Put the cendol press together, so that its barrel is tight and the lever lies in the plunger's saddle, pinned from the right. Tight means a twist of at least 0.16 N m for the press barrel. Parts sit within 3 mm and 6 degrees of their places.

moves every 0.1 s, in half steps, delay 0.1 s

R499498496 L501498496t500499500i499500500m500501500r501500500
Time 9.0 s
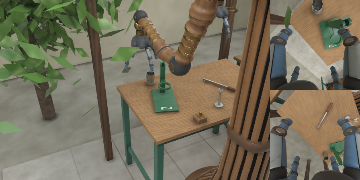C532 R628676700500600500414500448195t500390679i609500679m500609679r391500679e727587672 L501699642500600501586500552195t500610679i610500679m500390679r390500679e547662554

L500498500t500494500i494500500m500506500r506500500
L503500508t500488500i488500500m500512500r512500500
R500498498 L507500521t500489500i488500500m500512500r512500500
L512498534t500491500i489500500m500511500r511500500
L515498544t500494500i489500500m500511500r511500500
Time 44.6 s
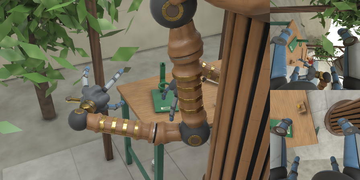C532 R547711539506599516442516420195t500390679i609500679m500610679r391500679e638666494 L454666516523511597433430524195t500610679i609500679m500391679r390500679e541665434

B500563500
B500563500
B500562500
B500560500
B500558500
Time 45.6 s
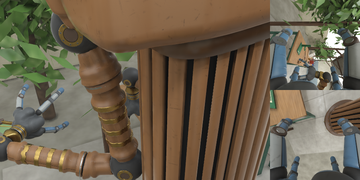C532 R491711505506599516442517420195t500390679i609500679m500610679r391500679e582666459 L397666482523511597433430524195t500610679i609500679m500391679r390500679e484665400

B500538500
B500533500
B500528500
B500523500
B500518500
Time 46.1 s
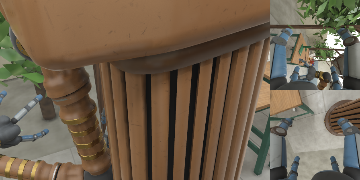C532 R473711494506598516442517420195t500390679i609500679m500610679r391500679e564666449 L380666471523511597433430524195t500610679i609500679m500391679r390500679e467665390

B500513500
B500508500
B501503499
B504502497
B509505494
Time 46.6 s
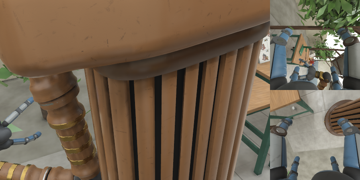C532 R468711491506598516442517421195t500390679i609500679m500610679r391500679e559666445 L375666468523511597433430524195t500610679i609500679m500391679r390500679e461665386

B515509490
B521512486
B527515483
B532519480
B536521477
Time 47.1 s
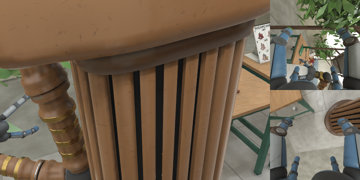C532 R463711498506599516438516423195t500390679i609500679m500610679r391500679e551666448 L369665479527511596434430527195t500610679i609500679m500391679r390500679e451665394

B540523474
B545525471
B549527468
B551528466
B554530465
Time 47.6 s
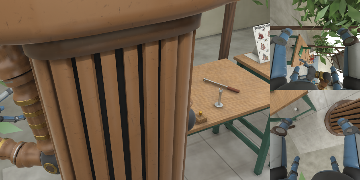C532 R450711515508599515430516430195t500390679i609500679m500610679r391500679e532666457 L354665507537511592437430533195t500610679i609500679m500391679r390500679e427665413

B557532463
B559532462
B560533461
B560533461
B560533461
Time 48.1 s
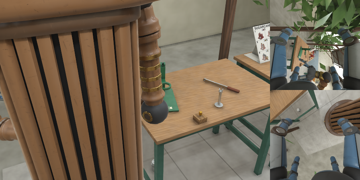C532 R435711542510599514421517441195t500390679i609500679m500610679r391500679e509666471 L339666547550511586443430542195t500610679i609500679m500391679r390500679e398665443

B560533461
B559533462
B557532463
B555531464
B552529466
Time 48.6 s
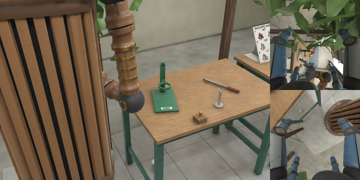C532 R424711570512599512413516454195t500390679i609500679m500610679r391500679e486666490 L330666590563511577450430550195t500610679i609500679m500391679r390500679e373665479

B549527468
B546526470
B542524472
B538521475
B533518479
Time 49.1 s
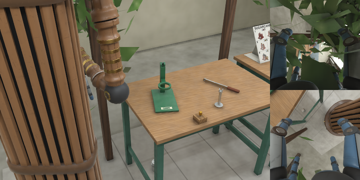C532 R419712595514599510408516465195t500390679i609500679m500610679r391500679e471666507 L328666626572511569456430556195t500610679i609500679m500391679r390500679e357665510

B528516482
B523513485
B517510489
B511507492
B506504496
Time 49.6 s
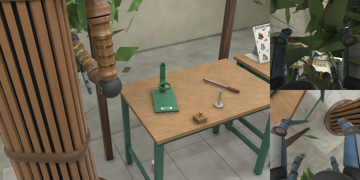C532 R417712608514599509406516471195t500390679i609500679m500610679r391500679e463666517 L328666645576511564460430559195t500610679i609500679m500391679r390500679e350665528

hold
B500500500
B501501499
B503502498
B504502497
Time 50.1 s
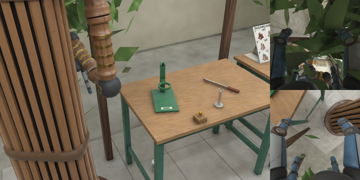C532 R417711609514599509406516472195t500390679i609500679m500610679r391500679e462666518 L329665647577511563461430559195t500610679i609500679m500391679r390500679e349665530

B504502497
B505503497
B506504497
B506504496
B507504495
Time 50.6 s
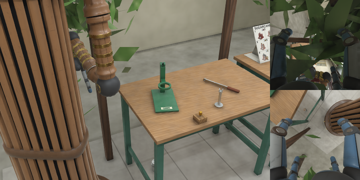C532 R417711612514599509405516473195t500390679i609500679m500610679r391500679e461666520 L329666651577511562461430560195t500610679i609500679m500391679r390500679e347665533

B508504495
B508505495
B508505495
B508505494
B509505494
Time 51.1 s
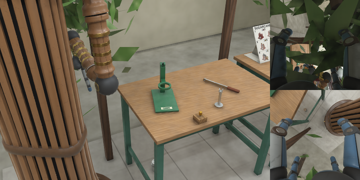C532 R417712616515599509405516475195t500390679i609500679m500610679r391500679e459666524 L330666657579511561463430561195t500610679i609500679m500391679r390500679e346665539

B509505494
B509505494
B509505494
B509505494
B508505495
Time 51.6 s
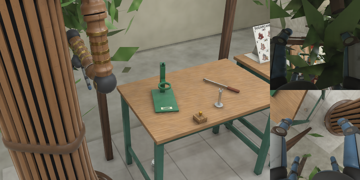C532 R417711621515599508404516477195t500390679i609500679m500610679r391500679e457666527 L330666663580511559464430561195t500610679i609500679m500391679r390500679e344665545

B508505495
B508505495
B508505495
B507504495
B506504496
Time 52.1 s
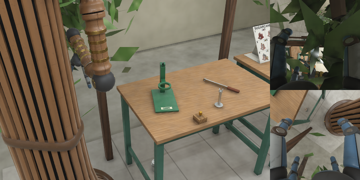C532 R416711625515599508404516479195t500390679i609500679m500610679r391500679e454666531 L331666669581511557465430562195t500610679i609500679m500391679r390500679e342665551

B505503496
B505503497
B504503497
B503502498
B503501498
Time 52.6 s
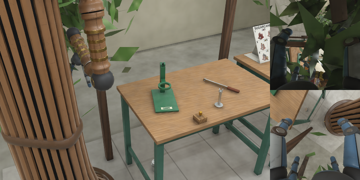C532 R416711628515599508403516480195t500390679i609500679m500610679r391500679e453666533 L332666673582511556466430563195t500610679i609500679m500391679r390500679e341665555

hold
hold
B500500500
B501501499
B502501499
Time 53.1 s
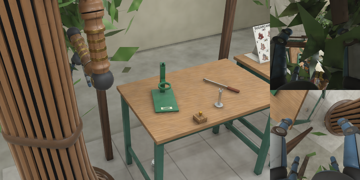C532 R417711629515599508403516480195t500390679i609500679m500610679r391500679e453666533 L332666674582511556466430563195t500610679i609500679m500391679r390500679e341665556

B503502499
B503502498
B504502497
B504502497
B504503497
